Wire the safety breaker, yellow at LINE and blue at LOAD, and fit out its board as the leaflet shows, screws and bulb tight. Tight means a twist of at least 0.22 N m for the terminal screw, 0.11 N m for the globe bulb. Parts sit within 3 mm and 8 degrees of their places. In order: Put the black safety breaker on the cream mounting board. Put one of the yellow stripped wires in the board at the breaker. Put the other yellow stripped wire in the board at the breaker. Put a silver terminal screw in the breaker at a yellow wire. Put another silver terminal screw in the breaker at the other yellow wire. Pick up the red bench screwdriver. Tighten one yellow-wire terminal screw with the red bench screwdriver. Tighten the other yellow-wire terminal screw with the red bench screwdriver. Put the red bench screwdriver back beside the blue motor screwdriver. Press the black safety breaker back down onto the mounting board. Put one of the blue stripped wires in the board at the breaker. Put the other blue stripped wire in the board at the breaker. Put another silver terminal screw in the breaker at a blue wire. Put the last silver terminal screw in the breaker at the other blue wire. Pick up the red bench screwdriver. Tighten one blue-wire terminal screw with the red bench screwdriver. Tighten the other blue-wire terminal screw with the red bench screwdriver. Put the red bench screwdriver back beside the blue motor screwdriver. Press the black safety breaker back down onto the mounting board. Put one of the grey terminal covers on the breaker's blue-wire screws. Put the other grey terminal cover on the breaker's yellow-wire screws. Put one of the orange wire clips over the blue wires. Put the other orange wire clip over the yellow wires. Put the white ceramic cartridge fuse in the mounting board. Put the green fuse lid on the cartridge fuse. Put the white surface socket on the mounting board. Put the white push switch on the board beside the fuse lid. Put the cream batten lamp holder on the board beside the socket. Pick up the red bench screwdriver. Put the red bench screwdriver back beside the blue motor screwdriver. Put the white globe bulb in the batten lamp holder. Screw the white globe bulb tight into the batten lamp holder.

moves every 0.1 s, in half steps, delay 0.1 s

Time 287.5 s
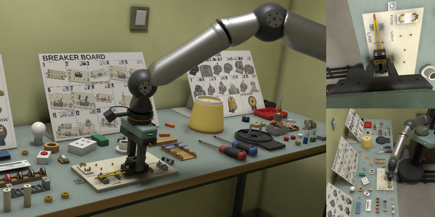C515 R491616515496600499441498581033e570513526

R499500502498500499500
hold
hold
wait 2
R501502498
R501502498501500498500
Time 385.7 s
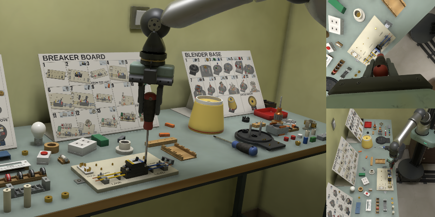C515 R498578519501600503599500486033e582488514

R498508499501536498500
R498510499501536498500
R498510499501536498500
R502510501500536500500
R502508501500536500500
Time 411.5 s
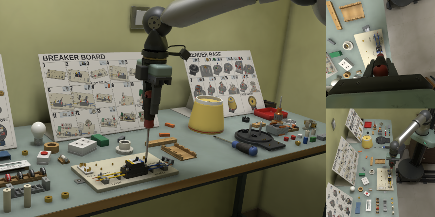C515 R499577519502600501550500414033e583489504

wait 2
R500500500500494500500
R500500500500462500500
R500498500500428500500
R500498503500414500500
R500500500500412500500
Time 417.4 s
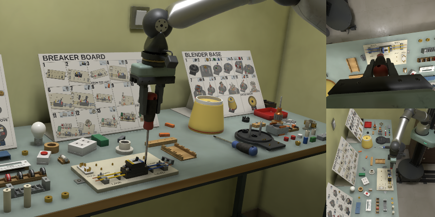C515 R499578518501600498417500444033e582490537

hold
hold
hold
R500508500
hold
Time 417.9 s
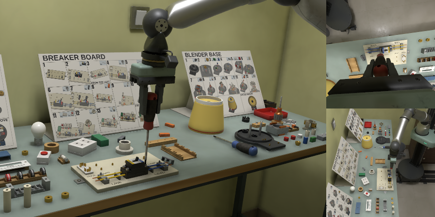C515 R499578518501600498417500444033e582490537

R500508500
R500508500500512500500
R500510500500536500500
R500510500500552500500
R500510500500556500500
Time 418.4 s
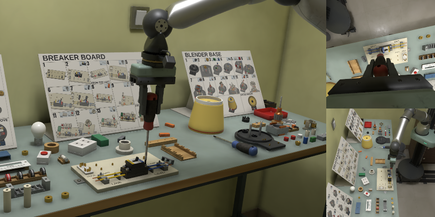C515 R499578518501600497411500455033e582490536

R500510500500558500500
R500508500500558500500
R500508500500558500500
R500510500500558500500
R500510500500558500500
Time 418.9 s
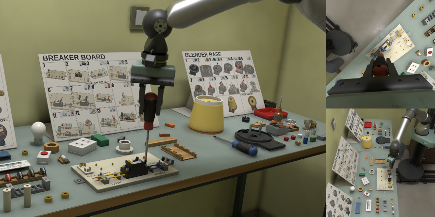C515 R499578518499600497400500507033e582488532

R500510500500556500500
R500510500500556500500
R500508500500558500500
R500508500500558500500
R500510500500558500500
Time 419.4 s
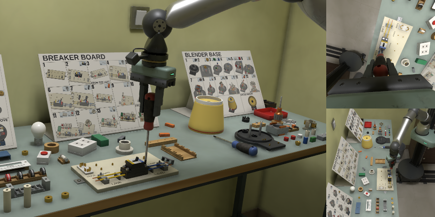C515 R499578517498600497415500553033e582487528

R500510500500558500500
R500508500500558500500
R500508500500558500500
R500510500500558500500
R500510500500558500500
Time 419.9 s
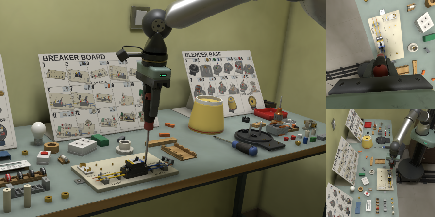C515 R498578517497600499455500589033e582487524

R500508500500558500500
R500508500500558500500
R500510500500556500500
R500510500500556500500
R500510500500558500500
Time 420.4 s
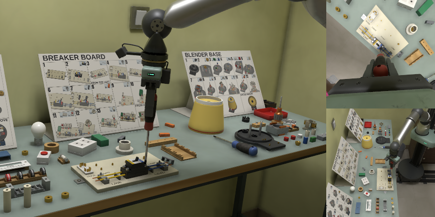C515 R498578518496600500512500599033e582487520

R500510500500558500500
R500508500500558500500
R500510500500558500500
R500510500500558500500
R500510500500558500500
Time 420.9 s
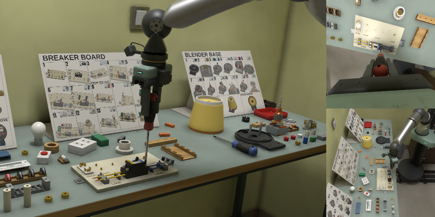C515 R498578518497600502562501578033e582487516

R501510498500558500500
R500510500500558500500
R499510502498558499500
R499510502498558499500
R498508499501558498500
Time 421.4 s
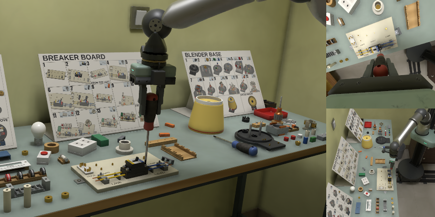C515 R498578518498600503592501540033e582487512

R498510499501558498500
R500510500500556500500
R500510500500556500500
R502510501500558500500
R502510501500558500500
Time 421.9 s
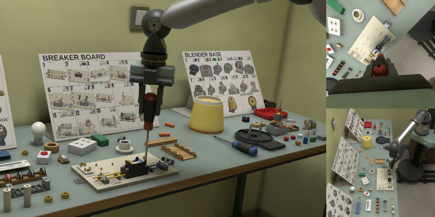C515 R498578519500600503599500487033e582489509

R500510500500558500500
R498510499501558498500
R498510499501558498500
R500510500500558500500
R502510497502558501500
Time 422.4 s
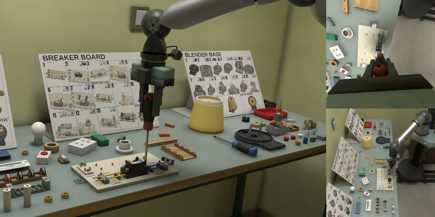C515 R498578519502600502574500433033e582490505

R502504497502542501500
R503498500500516500500
R500498503498498499500
R500498503498492499500
R500498497501492498500
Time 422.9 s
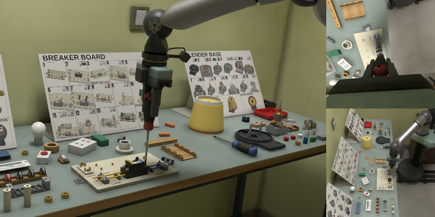C515 R499578519501600502553501415033e583489502

R500496497
R501494498
R502494501
hold
R500498500
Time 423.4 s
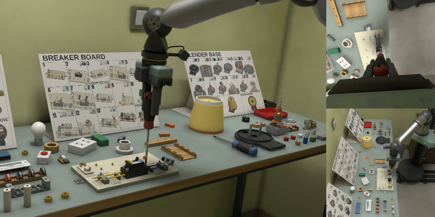C515 R499577519502600502557501418033e583489502

hold
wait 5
R500500500500480500500
R502500501500444500500
R502500501500418500500
R503500500500412500500
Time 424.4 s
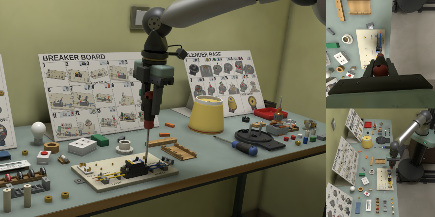C515 R499577519502600503572501430033e583488504

R500500500500412500500
R500498500500412500500
R500498500500412500500
R502500501500410500500
R500500500500410500500
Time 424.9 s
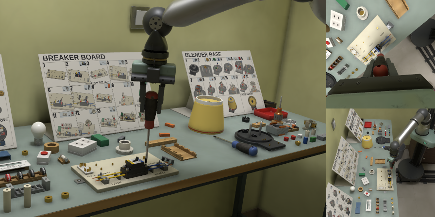C515 R498577519499600503600501508033e583487510

R498500499501412498500
R498500499501412498500
R500500500500412500500
R500500500500412500500
R502500501500410500500
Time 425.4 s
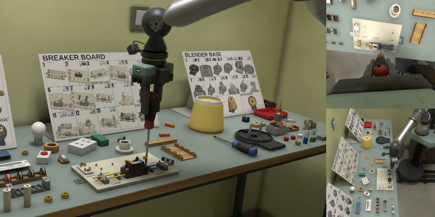C515 R498577518497600502566500575033e583486516

R502500501500410500500
R500498503500412500500
R499500502500412500500
R498500499501412498500
R498498499501410498500
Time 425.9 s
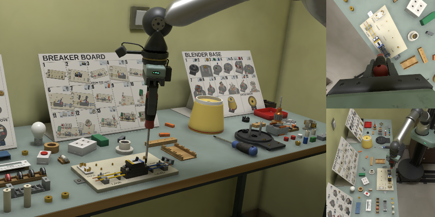C515 R498577518497600499487500599033e583486522

R500498500500410500500
R500500503499412502500
R498500499500412500500
R500500500500412500500
R499500502500412500500
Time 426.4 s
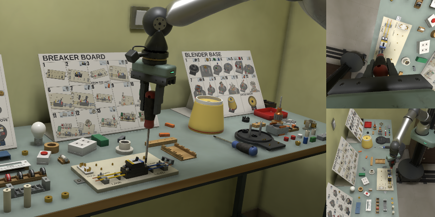C515 R499577517499600497412500548033e583487528

R499498502500410500500
R498500499500410500500
R500500500500412500500
R500500500500412500500
R500500500500432500500
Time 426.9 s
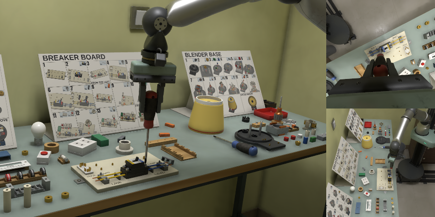C515 R499577518501600497406500465033e582489534

R500498500500468500500
R500498500500492500500
hold
hold
hold
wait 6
